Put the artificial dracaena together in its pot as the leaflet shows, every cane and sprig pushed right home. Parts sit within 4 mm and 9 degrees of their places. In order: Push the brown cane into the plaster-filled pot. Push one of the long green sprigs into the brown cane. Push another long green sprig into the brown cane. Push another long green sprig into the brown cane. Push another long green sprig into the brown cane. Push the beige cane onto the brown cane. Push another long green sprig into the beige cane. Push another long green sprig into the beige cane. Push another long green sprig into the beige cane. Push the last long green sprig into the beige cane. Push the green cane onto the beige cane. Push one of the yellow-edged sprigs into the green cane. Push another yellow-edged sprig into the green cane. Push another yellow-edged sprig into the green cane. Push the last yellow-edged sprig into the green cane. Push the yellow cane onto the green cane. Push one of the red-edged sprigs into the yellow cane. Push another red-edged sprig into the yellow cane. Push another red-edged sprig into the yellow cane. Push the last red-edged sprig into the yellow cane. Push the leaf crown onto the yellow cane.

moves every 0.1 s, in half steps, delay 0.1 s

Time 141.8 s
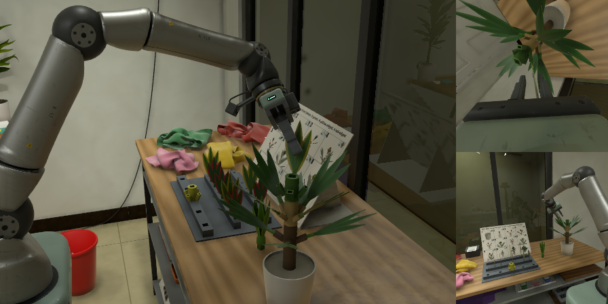C522 R535591480537573443521553582026e432528480

hold
hold
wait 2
R497492505
R491482513
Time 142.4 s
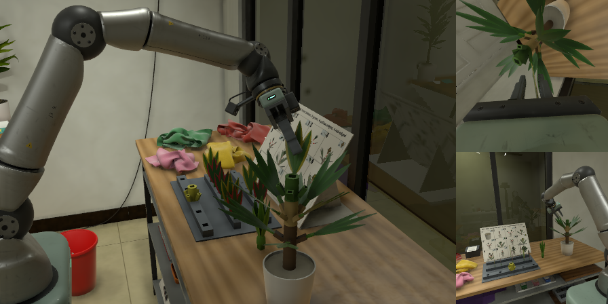C522 R535591480537573443521553582026e431528480

R483466525
R476456535
R472448542
R472448547
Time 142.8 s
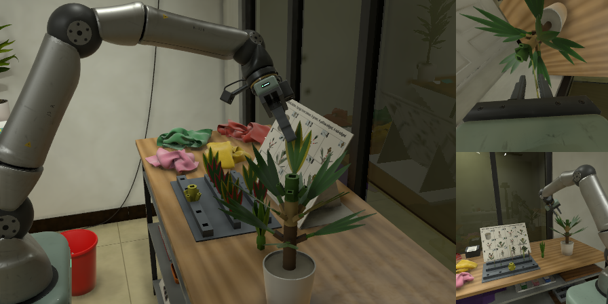C522 R532584485537573443521553582026e429527480

R472466551504496497500
R470488561507492495500
R464512573511490492500
R463532584512488490494
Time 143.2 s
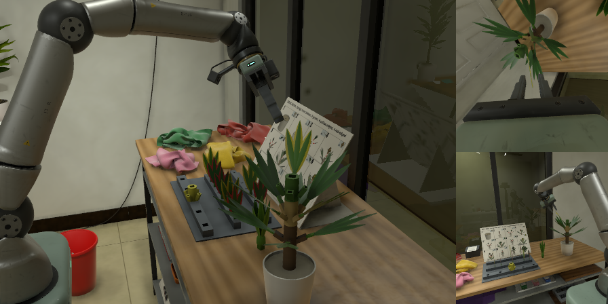C522 R525577497541574447519550584026e424525481

R461546588512486488500
R461552588512484488500
R463554589512484488500
R464556587512484488500
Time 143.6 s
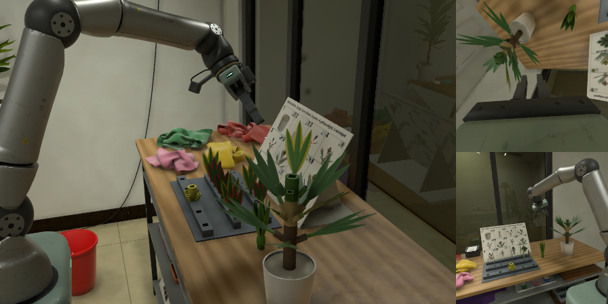C522 R517586516552574458514541590020e418524483

R462558586512484490500
R462558586512486490500e499506520
R464558587512486488500
R463556584514486489500
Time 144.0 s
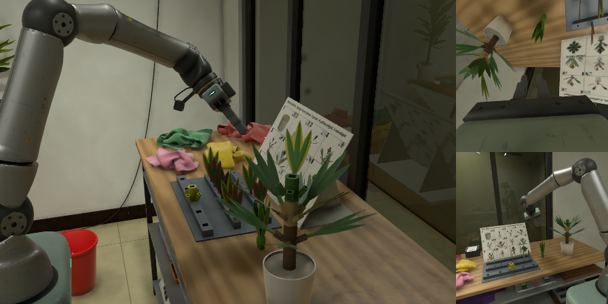C522 R508598535562573471507532595020e416524487

R460554585513486491500
R462556586512486490500
R462556586512486488500
R460554585512486488500
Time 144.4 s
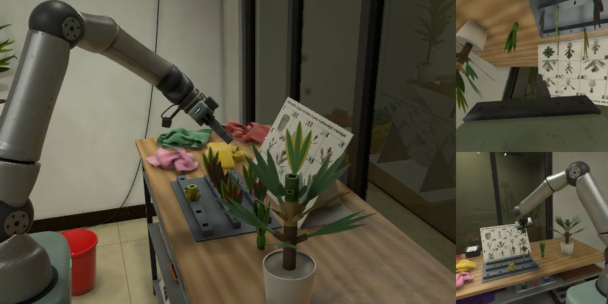C522 R500611554570569485499522598020e416527495

R457552586512486490500
R458552589512486490500
R459550587512486490500
R457550586512486490500
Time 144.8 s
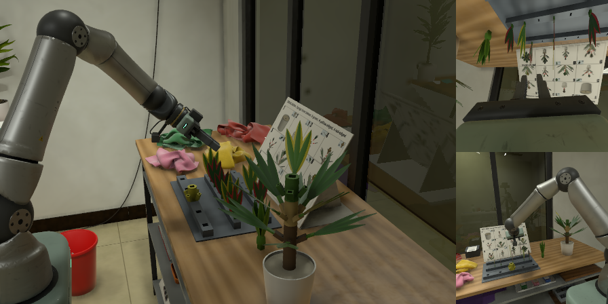C522 R490623573577564499490514599020e414533507

R456550588512486488500
R458550589512486488500
R459550587512486490500
R463546584511488492500
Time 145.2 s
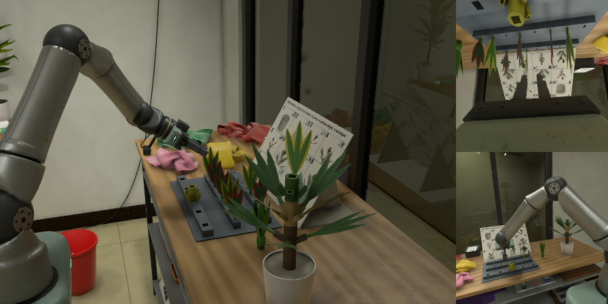C522 R481634593581557513481506598020e411542520

R473542573508490493500
R484536559505490494500
R494526539504494496500
R502516523504496497500
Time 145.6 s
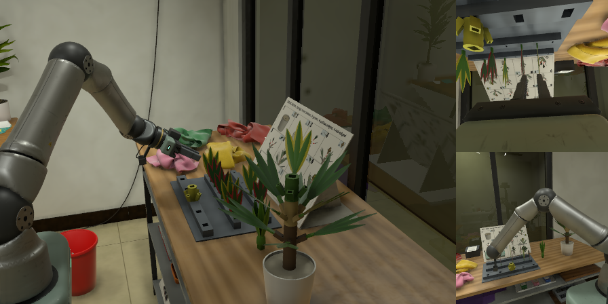C522 R475643609583551522473501596020e409553531

hold
hold
R500500500
hold
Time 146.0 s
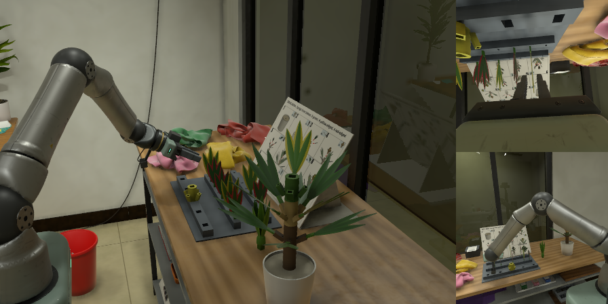C522 R475645612583550525471500596020e409556533

R502502501
R506504501
R514506503
R526514506
R533520510
